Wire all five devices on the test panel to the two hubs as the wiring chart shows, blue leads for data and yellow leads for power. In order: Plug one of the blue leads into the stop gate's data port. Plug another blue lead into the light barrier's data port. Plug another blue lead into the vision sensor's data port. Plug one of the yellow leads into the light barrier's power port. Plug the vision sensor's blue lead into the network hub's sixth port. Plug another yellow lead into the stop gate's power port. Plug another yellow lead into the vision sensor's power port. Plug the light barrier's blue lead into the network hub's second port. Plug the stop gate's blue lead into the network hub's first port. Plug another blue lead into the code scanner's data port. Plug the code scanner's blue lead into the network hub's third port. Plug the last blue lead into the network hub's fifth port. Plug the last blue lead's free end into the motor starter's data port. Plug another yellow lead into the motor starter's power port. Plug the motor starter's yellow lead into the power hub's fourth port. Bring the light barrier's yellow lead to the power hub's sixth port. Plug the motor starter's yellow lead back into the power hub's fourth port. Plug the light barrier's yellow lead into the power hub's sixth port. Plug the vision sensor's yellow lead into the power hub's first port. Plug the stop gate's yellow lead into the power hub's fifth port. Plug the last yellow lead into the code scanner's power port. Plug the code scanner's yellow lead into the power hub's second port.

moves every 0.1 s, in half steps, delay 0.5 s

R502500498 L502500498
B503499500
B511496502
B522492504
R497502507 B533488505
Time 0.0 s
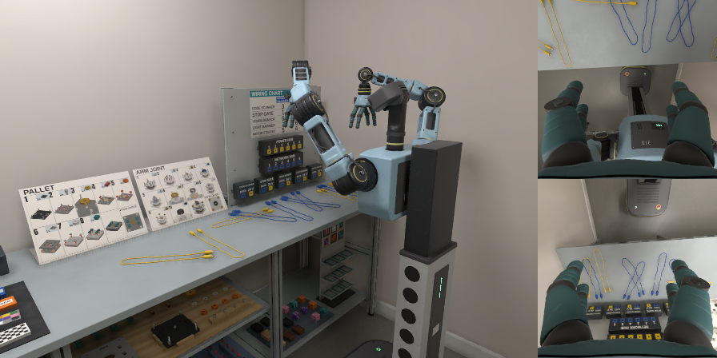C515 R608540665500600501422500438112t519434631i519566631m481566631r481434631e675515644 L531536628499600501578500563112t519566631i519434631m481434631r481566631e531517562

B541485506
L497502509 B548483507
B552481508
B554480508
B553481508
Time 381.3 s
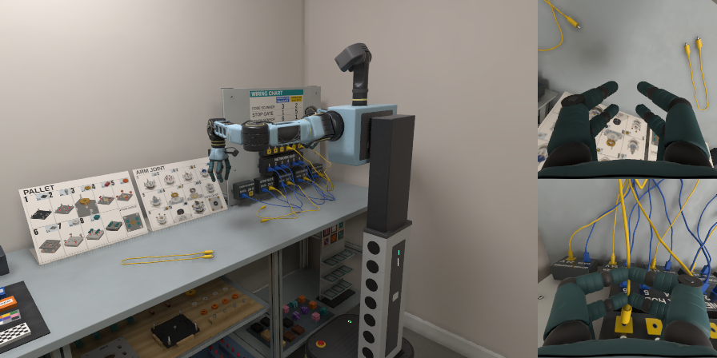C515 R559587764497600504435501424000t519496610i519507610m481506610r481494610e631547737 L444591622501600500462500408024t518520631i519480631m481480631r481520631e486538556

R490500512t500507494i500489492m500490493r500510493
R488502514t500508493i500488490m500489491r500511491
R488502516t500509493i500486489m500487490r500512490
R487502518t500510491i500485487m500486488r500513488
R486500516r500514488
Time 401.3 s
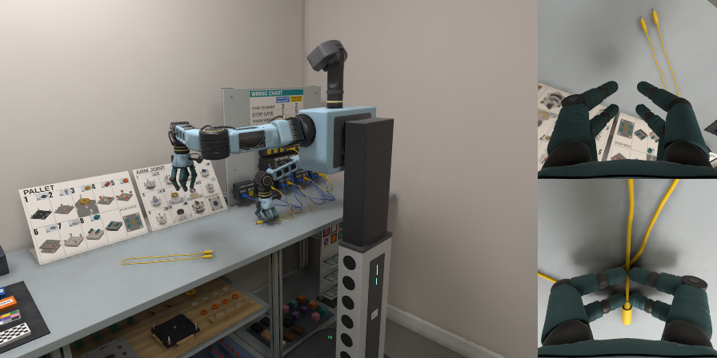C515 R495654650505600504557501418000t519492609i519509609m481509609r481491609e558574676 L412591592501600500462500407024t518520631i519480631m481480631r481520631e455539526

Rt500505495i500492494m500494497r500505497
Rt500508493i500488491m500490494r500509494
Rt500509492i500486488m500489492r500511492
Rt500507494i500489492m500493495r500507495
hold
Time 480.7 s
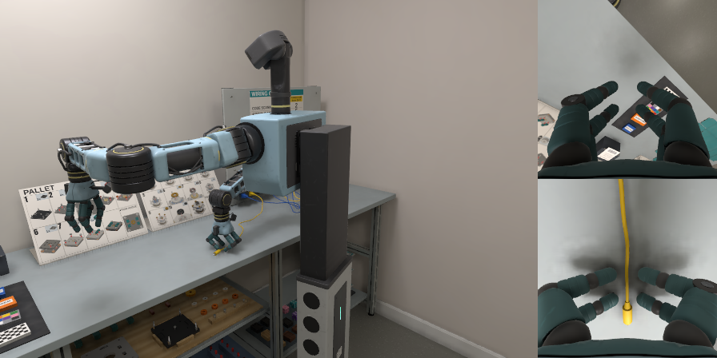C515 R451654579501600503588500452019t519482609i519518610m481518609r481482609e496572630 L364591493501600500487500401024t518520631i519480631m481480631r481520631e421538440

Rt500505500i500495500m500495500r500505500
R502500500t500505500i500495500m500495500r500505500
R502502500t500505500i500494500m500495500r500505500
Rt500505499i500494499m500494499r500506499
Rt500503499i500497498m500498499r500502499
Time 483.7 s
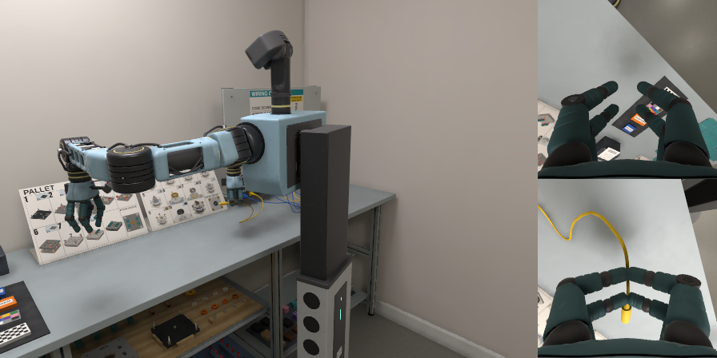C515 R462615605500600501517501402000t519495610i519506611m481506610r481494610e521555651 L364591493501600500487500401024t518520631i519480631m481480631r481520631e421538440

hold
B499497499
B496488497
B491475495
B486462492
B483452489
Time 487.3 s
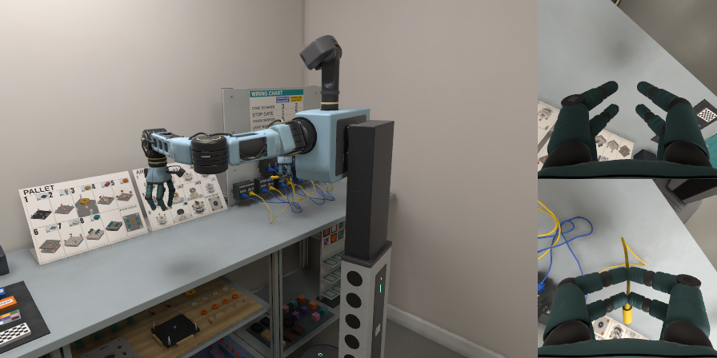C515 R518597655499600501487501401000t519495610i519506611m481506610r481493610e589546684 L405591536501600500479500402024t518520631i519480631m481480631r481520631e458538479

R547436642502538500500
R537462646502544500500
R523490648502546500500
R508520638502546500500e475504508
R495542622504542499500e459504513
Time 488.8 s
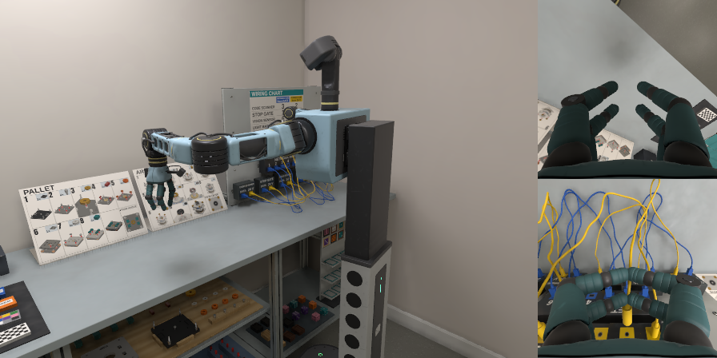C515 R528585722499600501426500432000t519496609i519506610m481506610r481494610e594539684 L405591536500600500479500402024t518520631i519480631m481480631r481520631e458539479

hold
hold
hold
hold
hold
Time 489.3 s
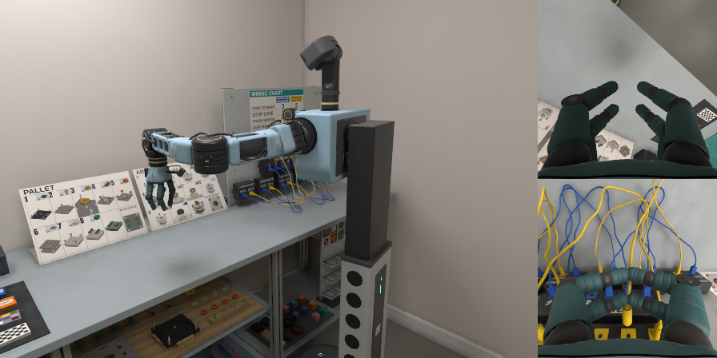C515 R527587723499600502426501433000t519496609i519506610m481506610r481494610e593540684 L405591536501600500479500402024t518520631i519480631m481480631r481520631e458539479

hold
R500498500500500498500
R493496507495500495500
R486494514491500491500
R477492522486500488500
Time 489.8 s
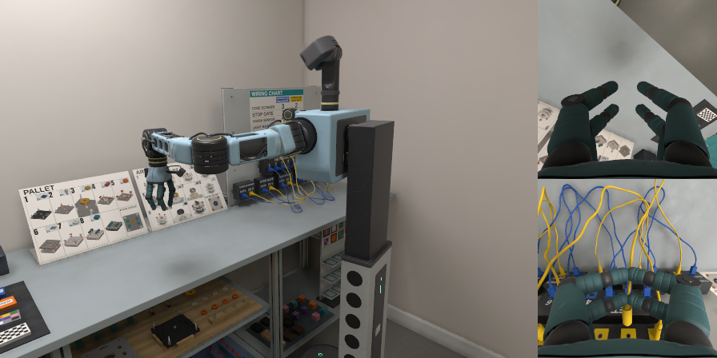C515 R527587723499600502426501433000t519496609i519506610m481506610r481494610e593540684 L405591536501600500479500402024t518520631i519480631m481480631r481520631e458539479

R474494526486500488500
R475496524491500491500
R481496519
R491498509500500498500
hold
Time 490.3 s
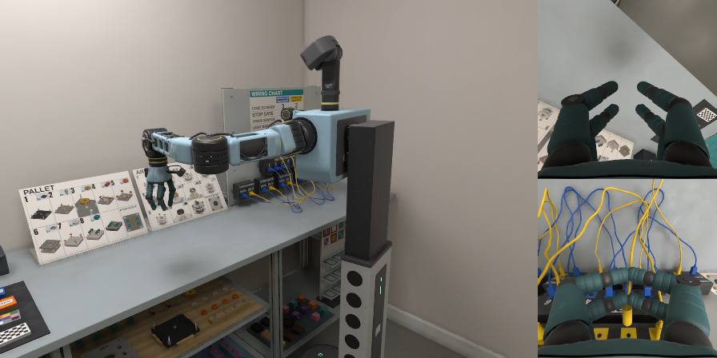C515 R526586725502600499426500433000t519496609i519506610m481506610r481494610e589540684 L405591536500600500479500402024t518520631i519480631m481480631r481520631e458539479

R502498500
hold
hold
hold
hold
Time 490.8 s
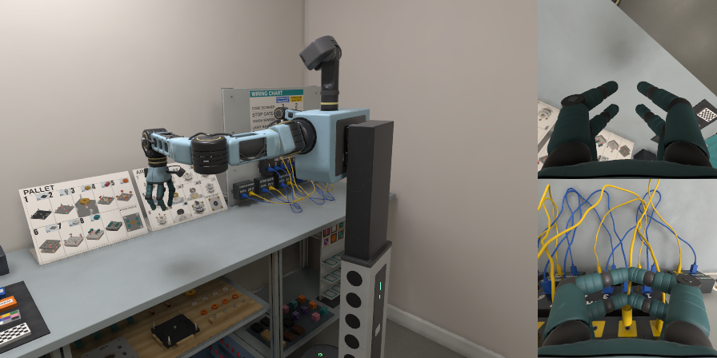C515 R521585729507599493426500433000t519496609i519506610m481506610r481494610e575539684 L405591536501600500479500402024t518520631i519480631m481480631r481520631e458539479

hold
hold
hold
hold
hold
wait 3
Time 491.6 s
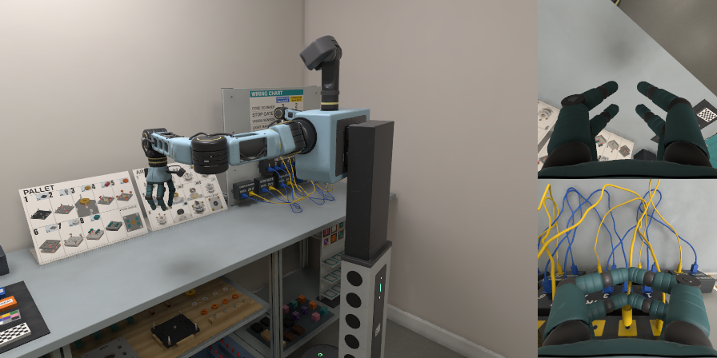C515 R521585729507600493426500433000t519496609i519506610m481506610r481494610e575539684 L405591536501600500479500402024t518520631i519480631m481480631r481520631e458539479

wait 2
R500500500t500509492i500485487m500486488r500514488
R497500505
R495500507m500486487
R493498507502500502500
R493498509t500509493
R491500509505500503500
R490500512
R488502514
R486502514r500514488
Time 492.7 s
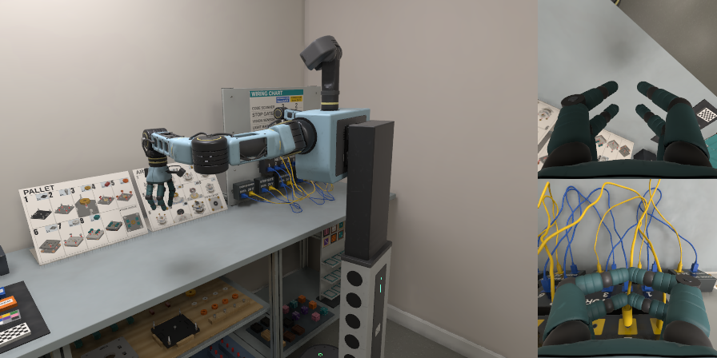C515 R521586730507600493426500433000t519496609i519505610m481506610r481494610e573539684 L405591536501600500479500402024t518520631i519480631m481480631r481520631e458539479

R484502517
R484500517
R500502502
Rt500508494i500487489m500488490r500512490
Rt500506496i500490492m500491493r500509493
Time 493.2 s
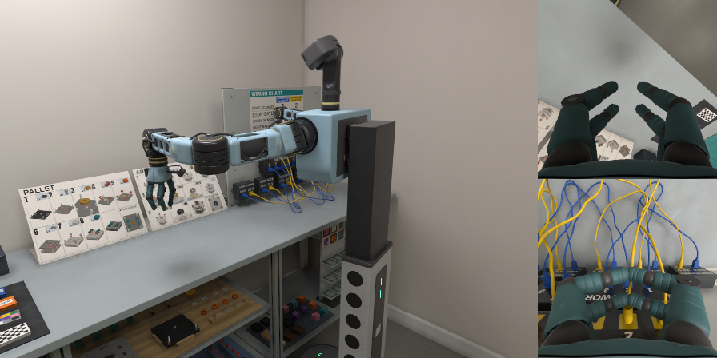C515 R520585732505600495426501433000t519496609i519505610m481506610r481494609e571539683 L405591536500600500479500402024t518520631i519480631m481480631r481520631e458539479

Rt500504498i500493495m500494496r500506496
Rt500503498i500494496m500495497r500505497
hold
Rt500504497m500495496r500505496
hold
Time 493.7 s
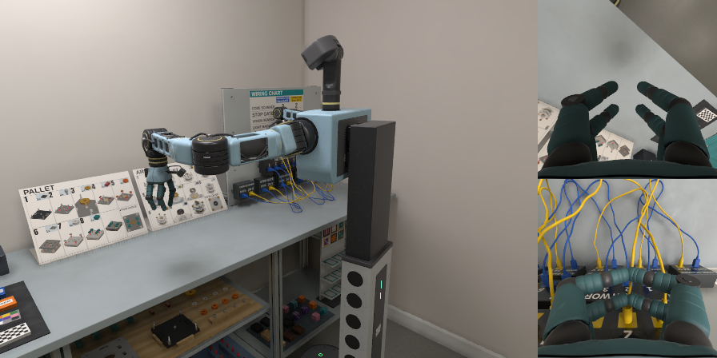C515 R519585732505600496426501433000t519496609i519506610m481506610r481494609e569539683 L405591536500600500479500402024t518520631i519480631m481480631r481520631e458539479

hold
hold
hold
hold
hold
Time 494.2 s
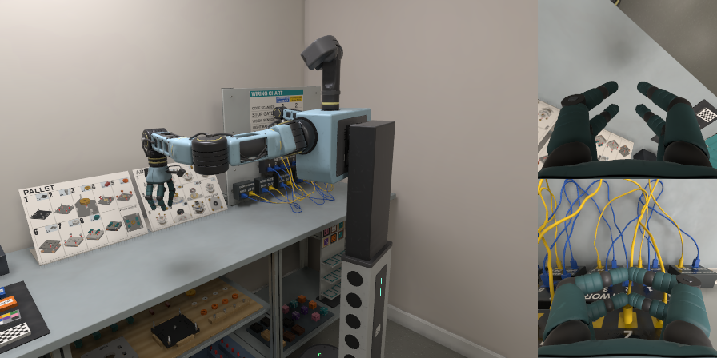C515 R519585732505600495426501433000t519495610i519506611m481507610r481494610e570539683 L405591536501600500479500402024t518520631i519480631m481480631r481520631e458539479

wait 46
R500500502
hold
hold
R500502502
Rt500503498r500504497
R500500500t500499499i500499497m500500498r500500498
R498500500t500492499i500506498m500506499r500493499
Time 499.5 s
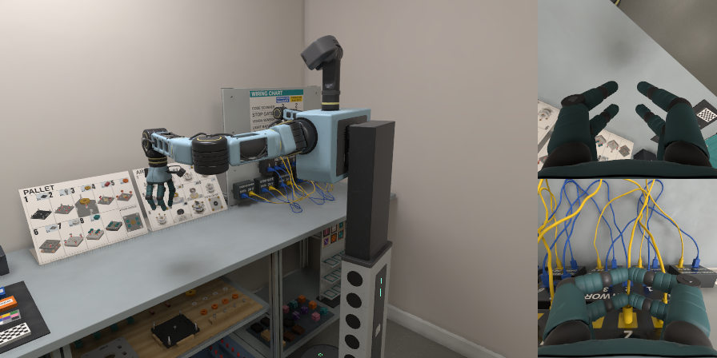C515 R519585732505600495426501433000t519495610i519506611m481507610r481494609e570539683 L405591536501600500479500402024t518520631i519480631m481480631r481520631e458539479

Rt500489500i500510499m500510500r500490500
Rt500491500r500489500
Ri500506500m500506500r500493500
Rr500497500
hold
hold
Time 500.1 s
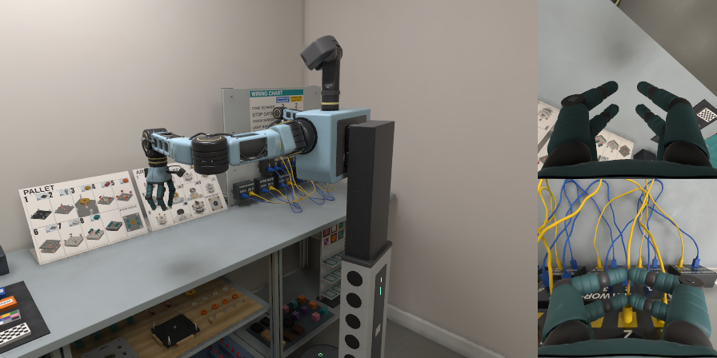C515 R519585732505600495426501433002t519490609i519509609m481509609r481491608e570539683 L405591536501600500479500402024t518520631i519480631m481480631r481520631e458539479

hold
R504492497
R510474488
R517450479
R527424463500498500500
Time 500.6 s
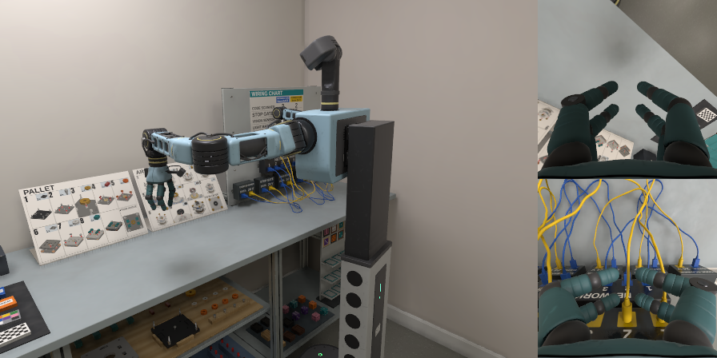C515 R519585732505600495426501433017t519483609i519516609m481517609r481483609e570539683 L405591536500600500479500402024t518520631i519480631m481480631r481520631e458539479

R531408442500494502500
R535410413500488502500
R530424384500482502500
R514450358500480502500
R493472341500480502500e544500495
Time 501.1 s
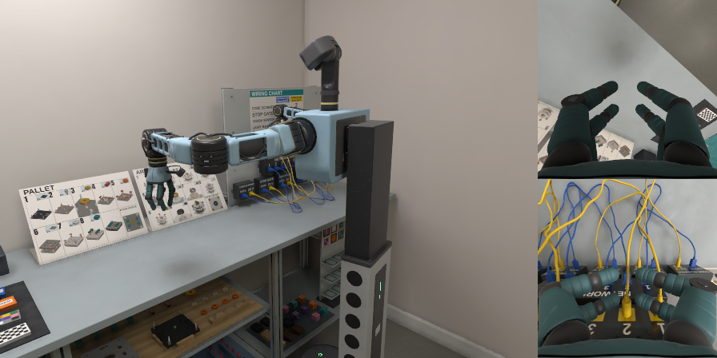C515 R520581730505600495426501433017t519483609i519517609m481517609r481483609e573538684 L405591536501600500479500402024t518520631i519480631m481480631r481520631e458539479

R474490334500484502500e514502500
R459500332498486502500e488502500
R451508334496486501500e464506502
R447512334496486501500e450494502 Le498502502
R446514336496486503500e435488500
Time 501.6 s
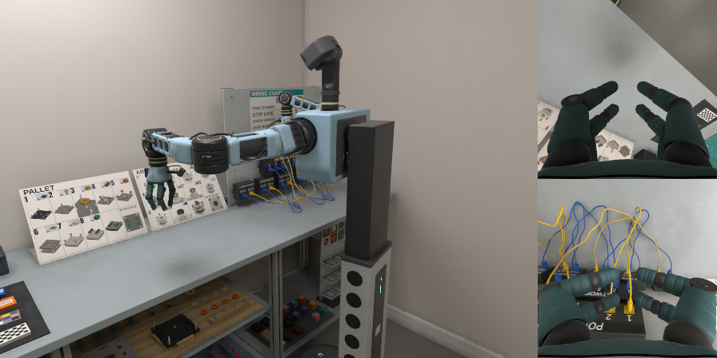C515 R524565709504600499433501426017t519483609i519517609m481517609r481483609e588535684 L405591536501600500479500402024t518520631i519480631m481480631r481520631e458539479

R446516336498486502500e418490497
R444520339498486502500e408496492
R441526345499486504500
R439530358499486504500
R441532374499488504500
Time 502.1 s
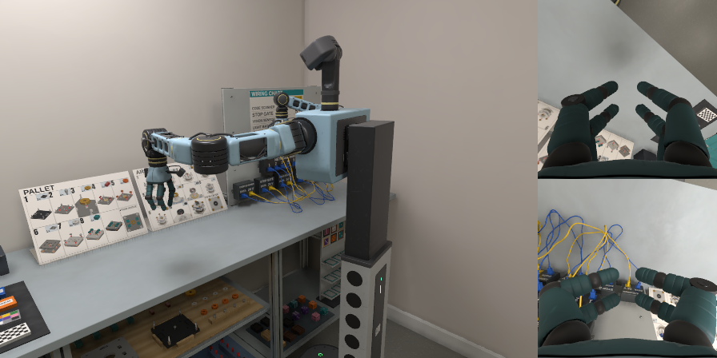C515 R515566676503600500441502419017t519483609i519517609m481517609r481483609e586536684 L405591536501600500479500402024t518520631i519480631m481480631r481520631e458539479

R447530393498490502500
R456524412
R465520431496496503500
R473514448
R485510468498498502500
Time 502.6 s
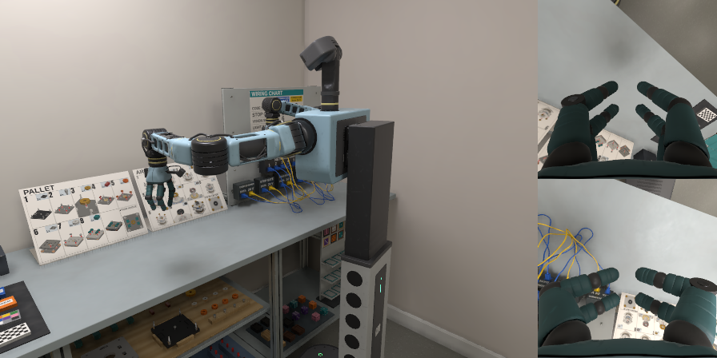C515 R502571644501600502449502414017t519483609i519517609m481517609r481483609e567535683 L405591536501600500479500402024t518520631i519480631m481480631r481520631e458539479

R496504485
hold
hold
hold
hold
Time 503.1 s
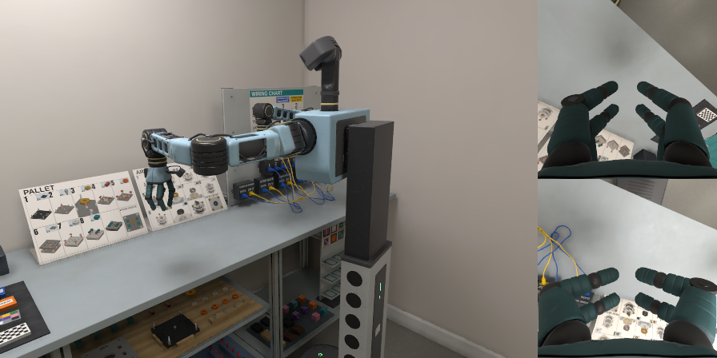C515 R493576628500600501452501412017t519483609i519517609m481517609r481483609e551537676 L405591536501600500479500402024t518520631i519480631m481480631r481520631e458539479

hold
hold
hold
hold
hold
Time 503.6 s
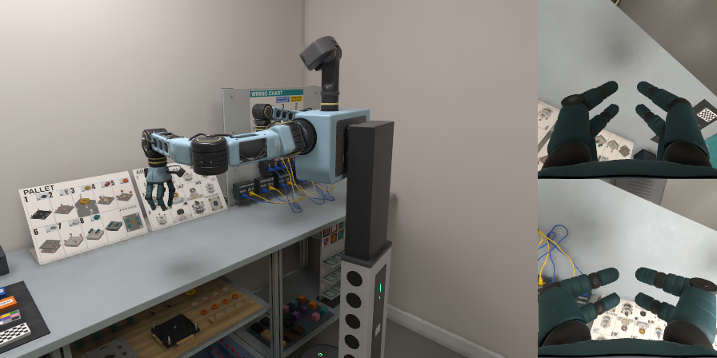C515 R493576627500600501453501412017t519483609i519517609m481517609r481483609e549537676 L405591536501600500479500402024t518520631i519480631m481480631r481520631e458539479

hold
hold
hold
hold
hold
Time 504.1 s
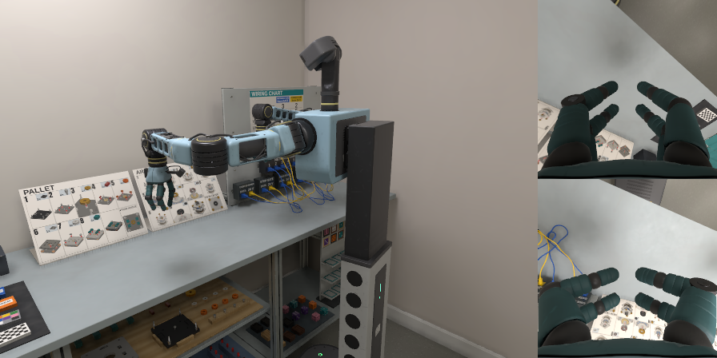C515 R493576627500600501453501412017t519483609i519517609m481517609r481483609e549537676 L405591536501600500479500402024t518520631i519480631m481480631r481520631e458539479

done
